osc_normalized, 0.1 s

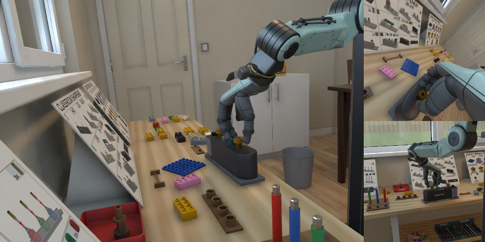R 507 -51 115, -1 0 -100, 9 -100 0, 38, tips 19 28 149, 31 85 150, 8 85 150, -13 49 79. Base. Camera 955 542 325, -42 -88 -21, -89 45 -9

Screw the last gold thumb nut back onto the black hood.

[-0.002, 0.000, 0.003, 0.001, 0.002, 0.240, 0.33, 0.000, 0.000, 0.000, 0.000, 0.000, 0.000, 0.000, 0.000, 0.000, 0.000, 0.000, 0.000, 0.000, 0.000, 0.000]
